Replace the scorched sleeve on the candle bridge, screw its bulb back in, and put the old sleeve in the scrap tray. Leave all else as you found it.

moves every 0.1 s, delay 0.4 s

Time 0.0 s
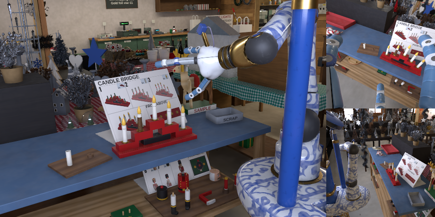C516 R510536475425529560566535566142t500418647i571541647m429541647e605502501

hold
Rt500506500i495497500m505497500
Rt500512500i490494500m510494500
Rt500511500i490494500m510494500
Rt500509499i491495499m509495499
Rt500506500i491495500m509495500
Rt500505500i490495500m510495500
Rt500506500i490494500m510494500
Rt500507500i490494500m510494500
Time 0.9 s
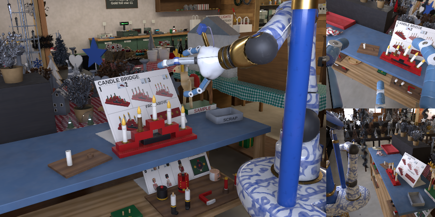C516 R510536475425529560566535566121t500431647i559534647m441534647e605502501

R500497500t500508500i490494500m510494500
R500491500t500508500i490494500m510494500e500491500
R500484500t500508500i490494500m510494500e500482500
R500479500t500508500i490494500m510494500e500479500
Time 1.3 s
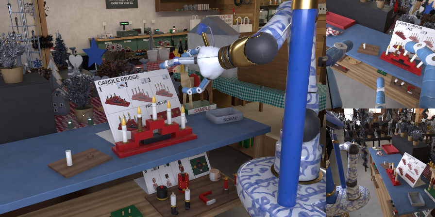C516 R510536475425529560566535566098t500439647i547527647m453527647e605502501

R500474500t500508500i489494500m511494500e501480501
R500475500t500511500i489494500m511494500e501480501
R501480500t500512500i489494500m511494500e500480500
R500480500t500512500i495497500m505497500e500480500
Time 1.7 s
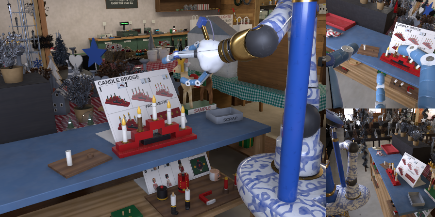C516 R510530475425529560566535566073t500449647i536521647m464521647e605496501

R500480500t500512500i495497500m505497500e500480500
R500481501t500513500e500480500
R500481500t500502499i495497498m505497498e500480500
R500480500t500505498i491495497m509495497e500480500
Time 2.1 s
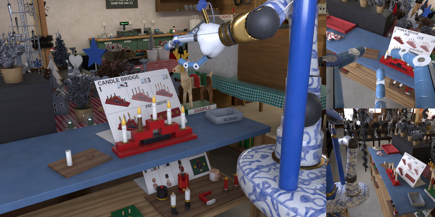C516 R510519475425529560566535566046t500463647i524514647m476514647e606487501

R500483500t500503500i499500500m501500500e500480499
R500490500t500506499i497498499m503498499e499483499
Rt500508498i493496497m507496497
Rt500500501i503502501m497502501
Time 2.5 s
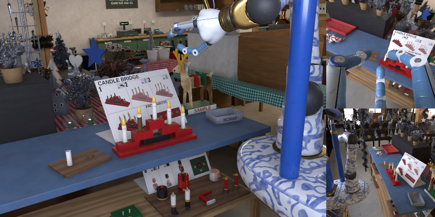C516 R510511475425529560566535566032t500471646i519511645m481511645e606478501

hold
Rt500497502
hold
hold
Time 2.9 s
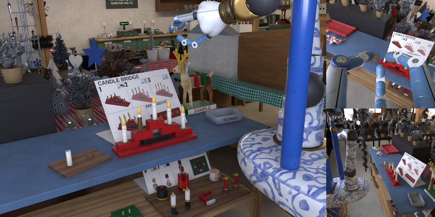C516 R510508475425529560566535566020t500479645i514508644m486508644e605474501

Re494501506
Re488503510
R500499501e487503510
Re487503510
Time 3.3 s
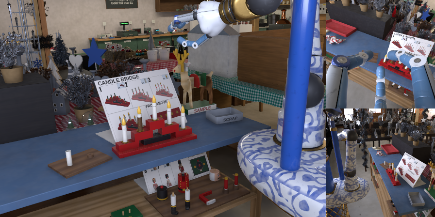C516 R510508475425529560566535566032t500476647i520512646m480512646e605474501

hold
Re495501503
R501500500
hold
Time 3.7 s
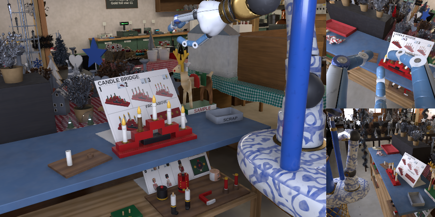C516 R510508476425529560566535566032t500476647i521512646m480512646e600475506

hold
hold
B503505503
B510516509
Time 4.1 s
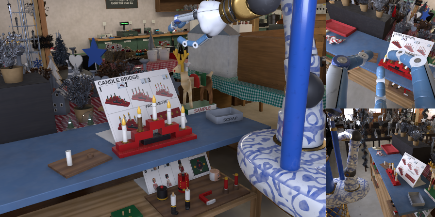C516 R510508476425529560567535566032t500476647i521512646m480512646e599476506

B517528516
B523538522
B527545526
B528548528
B527547527
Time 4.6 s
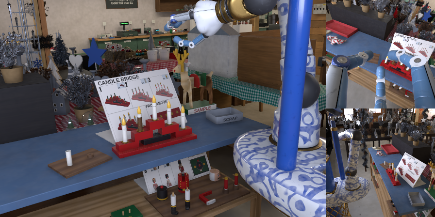C516 R505508474424529558565535567032t500476647i521512646m480512646e594476507

B524542524
B519532519
B513521512
hold
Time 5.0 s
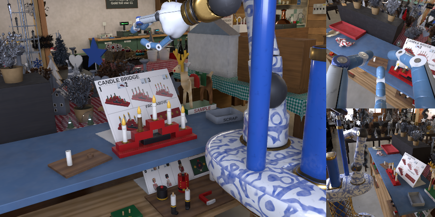C516 R479508468419529551559535573032t500476647i521512646m480512646e564476508

hold
hold
hold
hold
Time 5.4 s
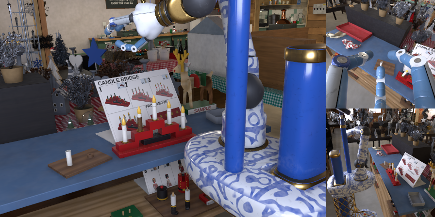C516 R468508464417529548556535575032t500476647i521512646m480512646e551476508

hold
R501500502498501501500
R499502504495504501500
R499503507492506502500
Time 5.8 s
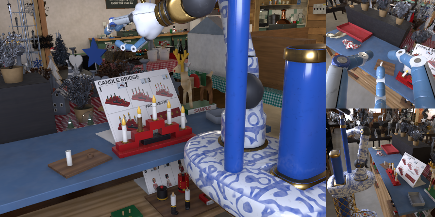C516 R468508464417529548556535575032t500476647i521512646m480512646e551476508

R499505510489508503500e506499497
R499506513487511505500e508498495
R499507515484514506500e507498493
R498509517481517507500e507498493
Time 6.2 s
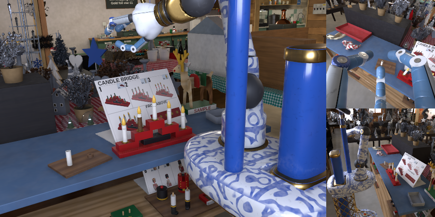C516 R468509466419531550559541569032t500476647i521512646m480512646e552476508

R499511520479519509500e507498492
R500512521477522511500e508497491
R500513522476525513500e507497488
R500514523474528515500e506498487
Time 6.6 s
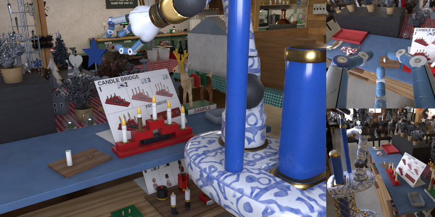C516 R468513473427537558566561544032t500476647i520512646m479512646e555475505

R501515524473531518500e505499487
R502517525473534520500e503499486
R502518525474537521500e500498485
R502519524474540523500e498499484
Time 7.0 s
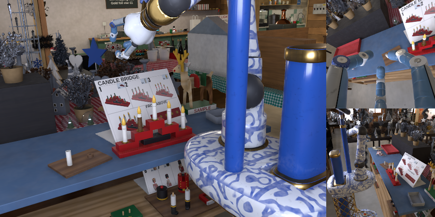C516 R468518482440546566561579500032t500476647i520512646m479512646e557474502

R502520524475544525500e496500484
R502521525477547527500e493500485
R502522524479549528500e491500487
R502522524480551529500
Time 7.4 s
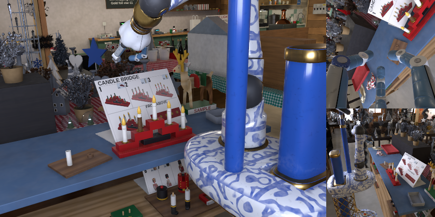C516 R470527494464561571509578438032t500476647i521512647m479512646e559473494

R502522524482553529500
R500522524485555528500
R499522524487557527500e482502495
R499521524489558527500
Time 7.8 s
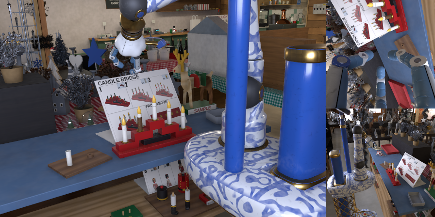C516 R471538505487574566432542440032t500476647i521512647m479512646e554473488

R499521526490560526500
R498521525492559524500e482504504
R497519526494558522500e483504508
R497518527494558520500e484504510
